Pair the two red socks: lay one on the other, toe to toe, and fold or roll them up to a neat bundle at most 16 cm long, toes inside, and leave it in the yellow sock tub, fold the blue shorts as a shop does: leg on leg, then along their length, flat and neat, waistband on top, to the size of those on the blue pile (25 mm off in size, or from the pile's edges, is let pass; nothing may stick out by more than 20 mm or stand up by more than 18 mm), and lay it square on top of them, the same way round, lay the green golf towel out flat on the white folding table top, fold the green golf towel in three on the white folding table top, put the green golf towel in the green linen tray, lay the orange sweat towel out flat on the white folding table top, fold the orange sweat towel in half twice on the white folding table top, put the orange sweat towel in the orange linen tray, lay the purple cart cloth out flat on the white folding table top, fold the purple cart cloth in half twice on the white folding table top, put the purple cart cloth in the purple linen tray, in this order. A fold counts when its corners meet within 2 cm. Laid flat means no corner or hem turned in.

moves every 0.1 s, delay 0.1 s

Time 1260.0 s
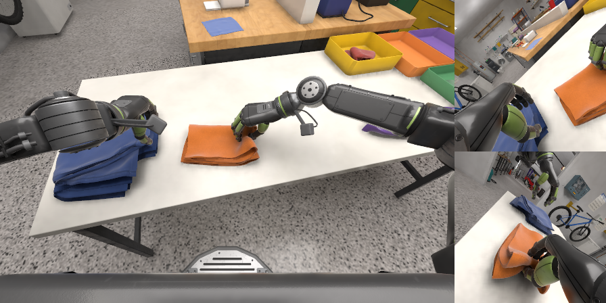C555 R516612344475597501403475503011t515536623i521562625m504562625r487559622l473559609e608561298 L454589332500598520499520402046t515483624i521423626m504423625r487422621l473421610e380560278 E500555

R500495499
R500497499t501514495
R500498499i500491497m500495498l500499500
Rt502515495r500498499
hold
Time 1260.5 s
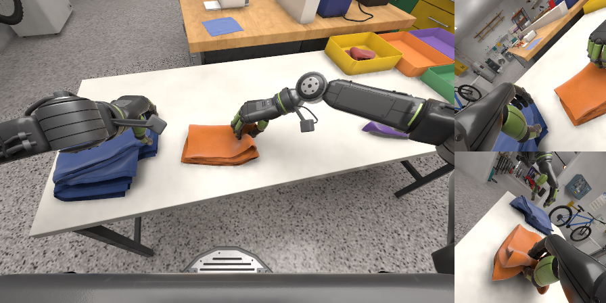C555 R515611344476597501403476503010t515536623i521561625m504561625r487558622l472559609e607559299 L454589332500598520499520402046t515483624i521423626m504423625r487422621l473421610e380560278 E500555

hold
R498494499500500499500i499491497l500499500 L499498499
R496489499500500498500 L498496499501500500500
R492483500500500497500e494484507 L497495499501499499500
R489479500500500496500 L496495498501499499500
R487476500500500496500 L495494498
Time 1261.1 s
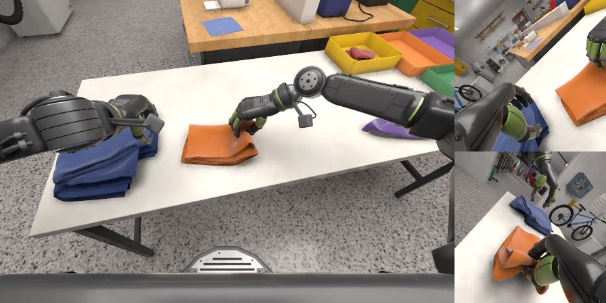C555 R513607344478598501402478503010t515536623i520561625m504561625r487558622l472558609e606556300 L453588332500598521499521402046t515483624i521423626m504423625r487422621l473421610e380559277 E500555

R486476500500500495500 L494494499501500500500
R485475501500500495500 L494493499
R485476501500500496500 L494492499501499500500
R484476500500501496500i500490497r500498500 L494492499502499500500
R483476499500501496500e482478509 L493493499
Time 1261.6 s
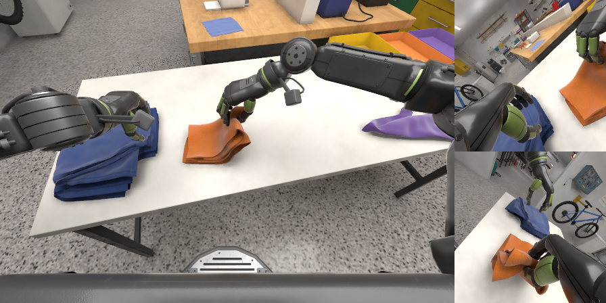C555 R506594345487599500401487503010t515536623i520561625m504561625r487557622l472558609e599546306 L450585332500597523500523403046t515483624i521423626m504423625r487422621l473421610e378557273 E500555

R483476499500500496500 L492493499501500500500
R483477500500500496500 L492492500
R483477500500501496500 L492492500502500500500
R485477500500501497500 L492492499
R488475501501502498500 L491492498501500500500
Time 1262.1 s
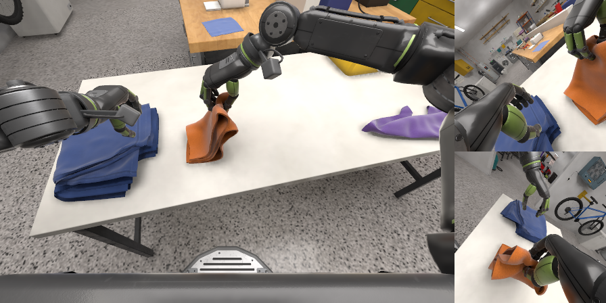C555 R497582345495600500400495505009t516536623i521560625m504560624r487557622l472558609e589536310 L446582332500597525500525403046t515483624i521423626m504423625r487422621l473421610e375555268 E500555

R490474502500503498500 L491492499502500500500
R491473502500504498500e485481500 L490492498502500500500
R491474502500504498500e487480499 L490492498502500500500
R493476502500504499500t501515495e489484499 L490492498
R495479502500504500500 L492492498501500500500
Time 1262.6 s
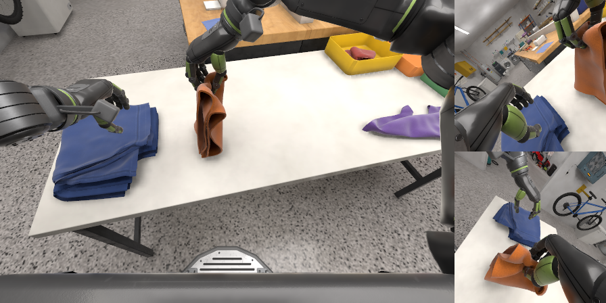C555 R490567347500600500401500511009t516536623i521560625m504560624r487557622l472558609e580525311 L439578332501596529501529404046t515483624i521423626m504423625r487422621l473421610e372552259 E500555

R498485501500504500500 L494495498501500500500
R499489500m500495499 L496495498
R500494499501501500500
R501497499l500499500
Rt501516494r501498499
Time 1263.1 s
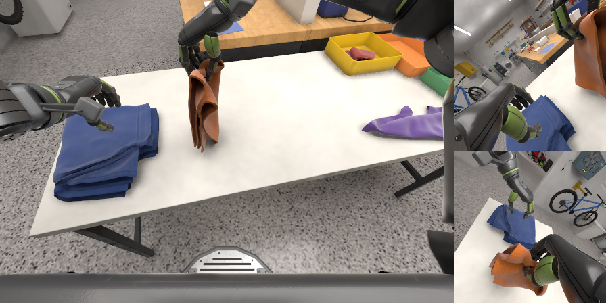C555 R488562348500600500401500515009t516536623i521560625m504560625r487557622l472558609e578522310 L436576331501596529501529404046t515483624i521423626m504423625r487422621l473421610e371550255 E500555

Rm501495498
hold
hold
hold
R502499499 L502499499
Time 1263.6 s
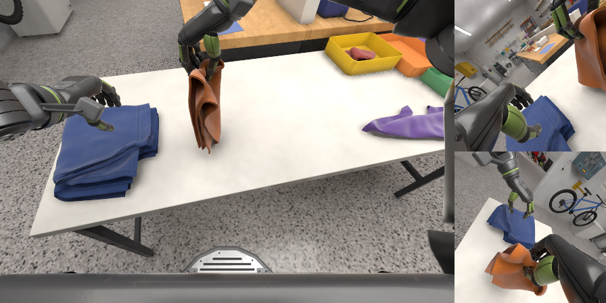C555 R489562348500600500401500516009t516536623i521560625m504560625r488557622l472557609e578522310 L436576331501596529501529404046t515483624i521423626m504423625r487422621l473421610e371551255 E500555

hold
hold
hold
hold
hold
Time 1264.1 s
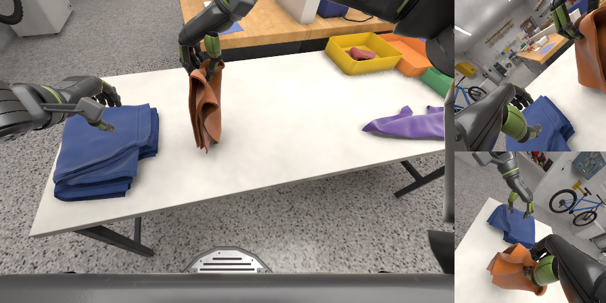C555 R489562348500600500401500516009t516536623i521560625m504560625r488557622l472557609e579522310 L437576331501596529501529404046t515483624i521423626m504423625r487422621l473421610e371551256 E500555

hold
hold
hold
hold
hold
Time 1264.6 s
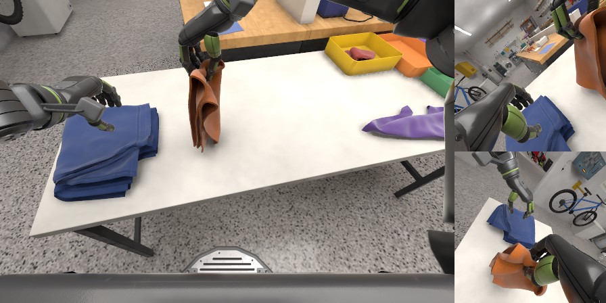C555 R489562348500600500401500516009t516536623i521560625m504560625r488557622l472557609e579522310 L437576331501596529501529404046t515483624i521423626m504423625r487422621l473421610e371551256 E500555

hold
hold
hold
hold
hold
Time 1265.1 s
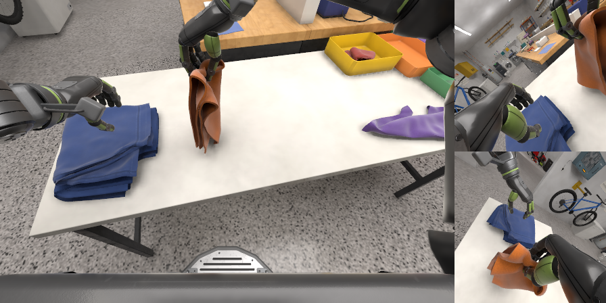C555 R489562348500600500401500516009t516536623i521560625m504560625r488557622l472557609e579522310 L437576331501596529501529404046t515483624i521423626m504423625r487422621l473421610e371551256 E500555

hold
hold
hold
hold
hold
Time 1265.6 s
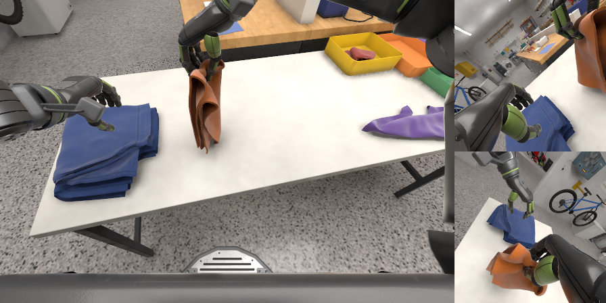C555 R489562348500600500401500516009t516536623i521560625m504560625r488557622l472557609e579522310 L437576331501596529501529404046t515483624i521423626m504423625r487422621l473421610e371551256 E500555

hold
hold
hold
hold
hold
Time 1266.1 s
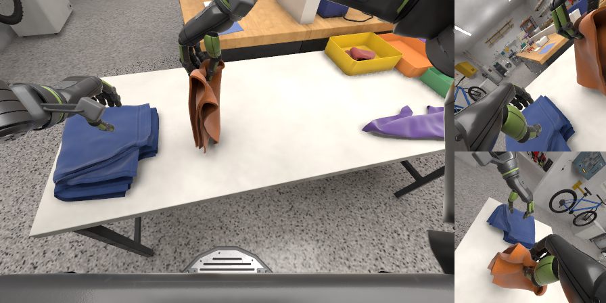C555 R489562348500600500401500516009t516536623i521560625m504560625r488557622l472557609e579522310 L437576331501596529501529404046t515483624i521423626m504423625r487422621l473421610e371551256 E500555

hold
hold
hold
hold
hold
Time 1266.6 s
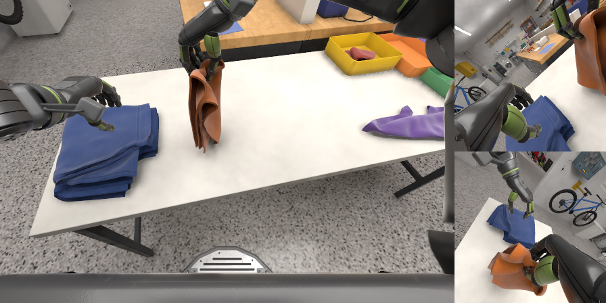C555 R489562348500600500401500516009t516536623i521560625m504560625r488557622l472557609e579522310 L437576331501596529501529404046t515483624i521423626m504423625r487422621l473421610e371551256 E500555

hold
hold
hold
hold
hold
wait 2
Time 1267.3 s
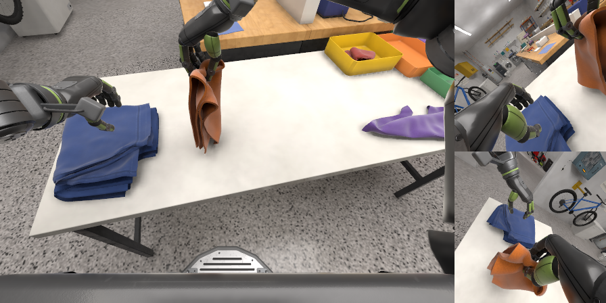C555 R489562348500600500401500516009t516536623i521560625m504560625r488557622l472557609e579522310 L437576331501596529501529404046t515483624i521423626m504423625r487422621l473421610e371551256 E500555

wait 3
R503496499500503500500
R506494501500506500500
R508491502500508500500
R510489503500510501500
R511488504500512501500
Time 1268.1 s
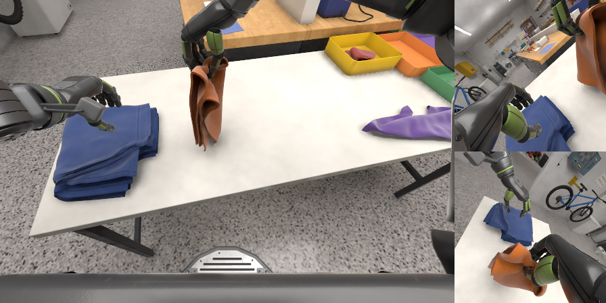C555 R491560349500600500403500523008t516537623i521560625m504560625r488557622l472557609e580520309 L437576331501596529501529404046t515483624i521423626m504423625r487422621l473421610e371551256 E500555

R513488505500513501500
R513488504501512501500e509487491
R514488504501512501500e509486490
R514488504501513501500
R515490504500513501500
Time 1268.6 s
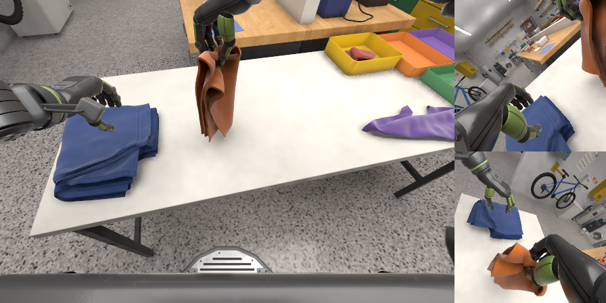C555 R497554352498600501411498545008t515537623i521560625m504560625r488557622l472557609e585514304 L437576331501596529501529404046t515483624i521423626m504423625r487422621l473421610e371551256 E500555

R515491504501513501500
R515492503501513501500
R516492502501513501500
R516494502501513501500
R517495503501513501500i499490497
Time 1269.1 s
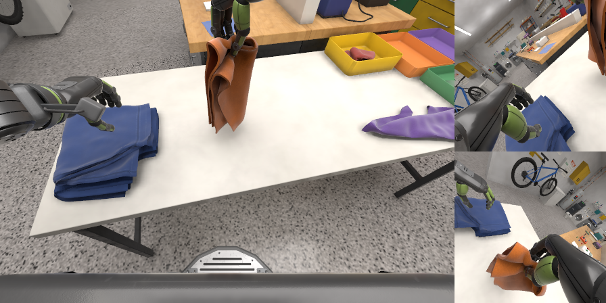C555 R504550354497600503425496566008t514537623i521560625m504560625r488557622l472557609e591509299 L437576331501596529501529404046t515483624i521423626m504423625r487422621l473421610e371551256 E500555

R517495502501513501500e506490489
R518495502501513501500
R518495502502513500500r500498500
R518496503502513500500
R519496503502513501500
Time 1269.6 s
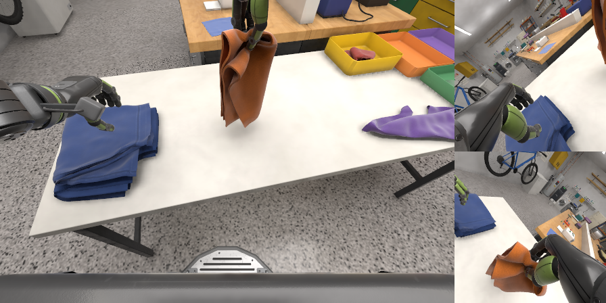C555 R513548356496600506443493582007t513537623i520559625m504560625r488557622l472557609e595505293 L437576331501596529501529404046t515483624i521423626m504423625r487422621l473421610e371551256 E500555

R520496503502513501500
R520495502502513501500
R520497502502513500500e505493490
R520497503502512500500e504493490
R521497503502513500500e504495491
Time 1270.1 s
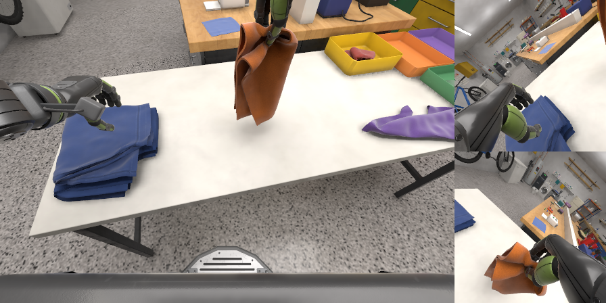C555 R524546358496599510465489593007t512537623i520559625m504560625r488557623l472557609e599502288 L437576331501596529501529404046t515483624i521423626m504423625r487422621l473421610e370551256 E500555

R521497503502513500500e505496492
R521497502502513500500e505496492
R521498502502513500500e504496493
R520499502502511500500e504498494
R517499502502509500500e503498495
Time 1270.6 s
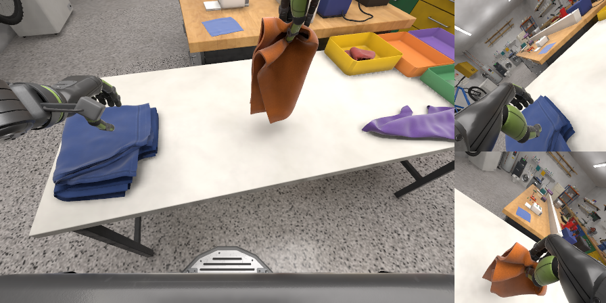C555 R535545361499599514489486598007t512537623i520559625m504560625r488557623l472557609e601500284 L437576331501596529501529404046t515483624i521423626m504423625r487422621l473421610e371551256 E500555

R513499501502507500500
R508498500501505500500
R504498499
hold
R501499499r500497499
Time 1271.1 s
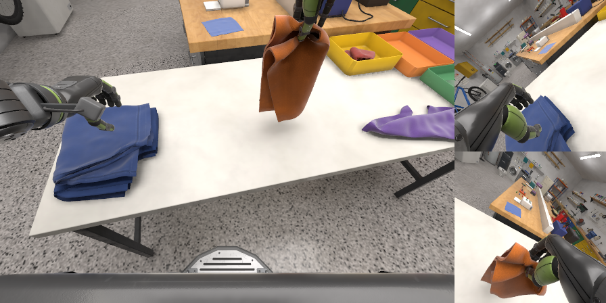C555 R541545362500599517500483599007t512538623i520559625m504560625r488557623l472557609e602499282 L437576331501596529501529404046t515483624i521423626m504423625r487422621l473421610e370551256 E500555

hold
hold
B501498500
B502493501
B503488502
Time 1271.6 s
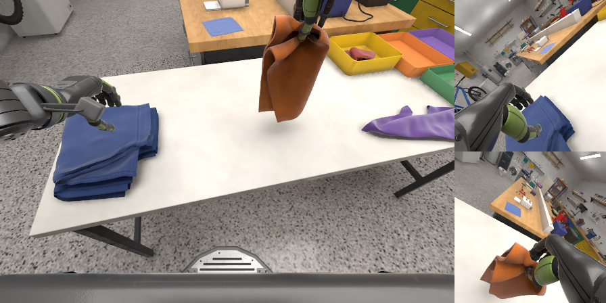C555 R541545362500599516500484599007t512537623i520559625m504560625r487556622l472557609e602499283 L437576331501596529501529404046t515483624i521423626m504423625r487422621l473421610e371551256 E500555

Rl500499500 B504483502
B505477502
B506472503
B508467505
B509463505
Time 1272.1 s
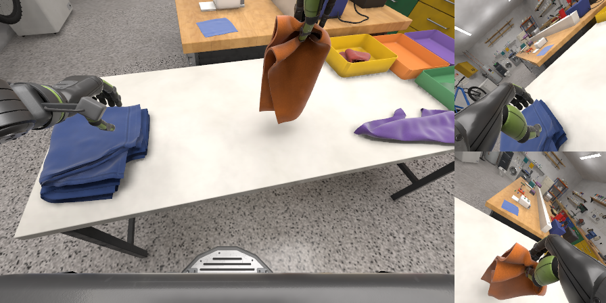C555 R541545362500599516500484599007t512538623i520559625m504560625r487556622l472556609e603499282 L437576331501596529501529404046t515483624i521423626m504423625r487422621l473421610e371551256 E500555

B510459505
B511455505
B512450506
B513446507
B514444508
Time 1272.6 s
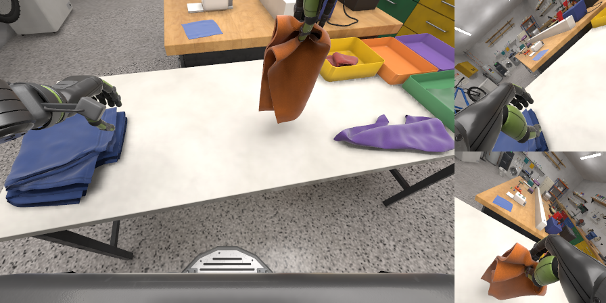C555 R541545362500599516500484599007t512538623i520559625m504560625r487556622l472556609e603499282 L437576331501596529501529404046t515483624i521423626m504423625r487422621l473421610e371551256 E500555

B514441508
B515437508
B516435508
B516433508
B517431508
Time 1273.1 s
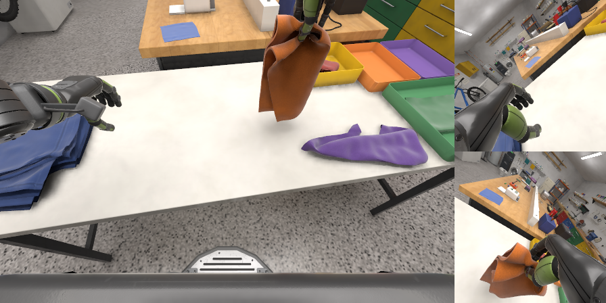C555 R541545362500599517500483599007t512538623i520559625m504560625r487556622l472556609e602499283 L437576331501596529501529404046t515483624i521423626m504423625r487422621l473421610e371551256 E500555

B517430509
B517429509
B517428509
B518429509
B518429509
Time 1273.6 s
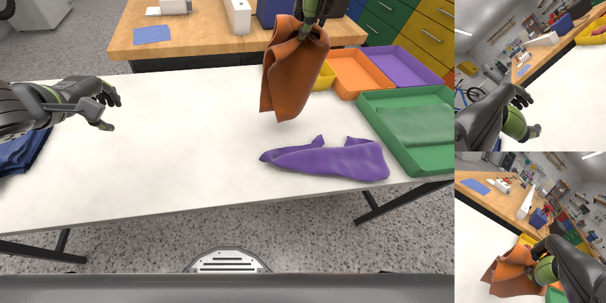C555 R541545362500599516500484599007t512538623i520559625m504560625r487556622l472556609e602499282 L437576331501596529501529404046t515483624i521423626m504423625r487422621l473421610e371551256 E500555

B517429509
B517430509
B517432508
B516434508
B515436508
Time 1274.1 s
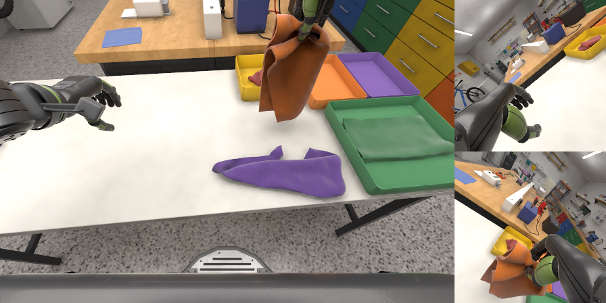C555 R541545362500599516500484599007t512538623i520559625m504560625r487556622l472556609e602499283 L436576331501596529501529404046t515483624i521423626m504423625r487422621l473421610e370551256 E500555

B515438508
B514441507
B514444507
Rm500495498 B513448507
B512451506
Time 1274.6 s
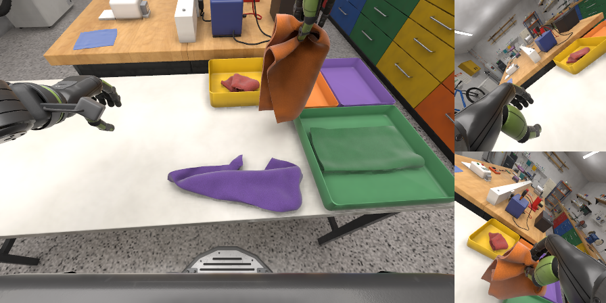C555 R541545362500599516500484599007t512538623i520559625m504560625r487556622l472556609e602499282 L436575331500596529501529404046t515483624i521423626m504423625r487422621l473421610e370551256 E500555

B510455506
B510460505
B509464505
B507469504
B506474503
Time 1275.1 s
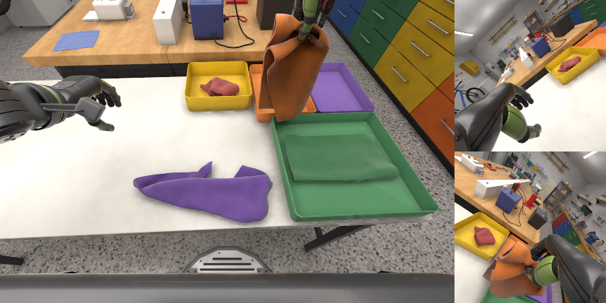C555 R541545362500599517500483599007t513538623i520559625m504560625r487556622l472556609e602499282 L436575331500596529501529404046t515483624i521423626m504423625r487422621l473421610e370551256 E500555

B505479502
B504484502
B503489502
B501494501
hold
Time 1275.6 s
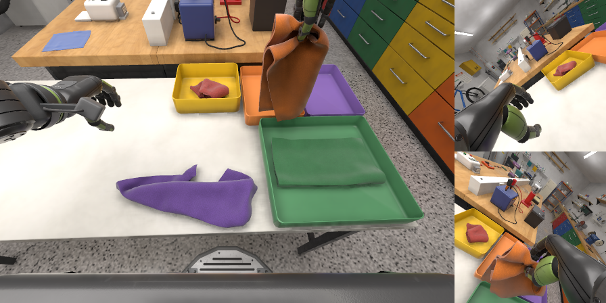C555 R541545362500599516500484599007t513538623i520559625m504560625r487556622l472556609e602499282 L436575331500596529501529404046t515483624i521423626m504423625r487422621l473421610e370551256 E500555

hold
hold
hold
hold
hold
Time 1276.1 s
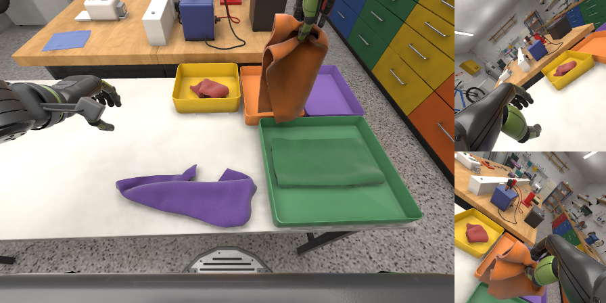C555 R541545362500599516500484599007t513538623i520559625m504560625r487556622l472556609e602499282 L437576331501596529501529404046t515483624i521423626m504423625r487422621l473421610e371551256 E500555

hold
hold
hold
hold
hold
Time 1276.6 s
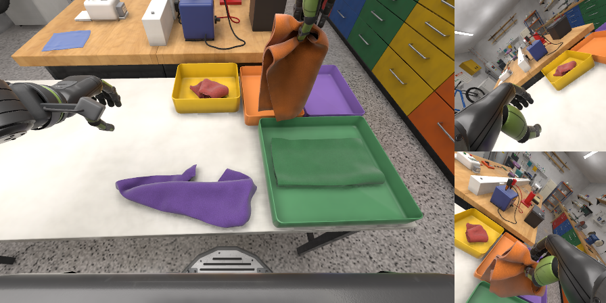C555 R541545362500599516500484599007t513538623i520559625m504560625r487556622l472556609e602499282 L437576331501596529501529404046t515483624i521423626m504423625r487422621l473421610e371551256 E500555

hold
hold
hold
hold
hold
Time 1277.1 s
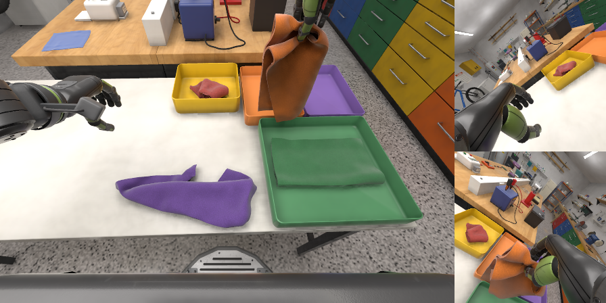C555 R541545362500599516500484599007t513538623i520559625m504560625r487556622l472556609e602499282 L437576331501596529501529404046t515483624i521423626m504423625r487422621l473421610e371551256 E500555

hold
hold
hold
hold
hold
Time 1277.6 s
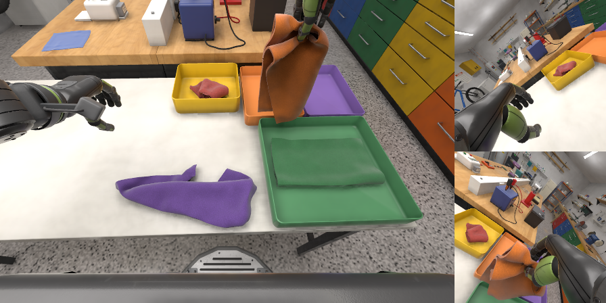C555 R541545362500599516500484599007t513538623i520559625m504560625r487556622l472556609e602499282 L437576331501596529501529404046t515483624i521423626m504423625r487422621l473421610e371551256 E500555

hold
hold
hold
hold
hold
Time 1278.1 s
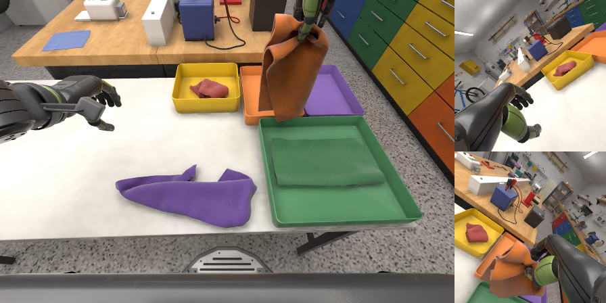C555 R541545362500599516500484599007t513538623i520559625m504560625r487556622l472556609e602499282 L437576331501596529501529404046t515483624i521423626m504423625r487422621l473421610e371551256 E500555

hold
hold
hold
hold
hold
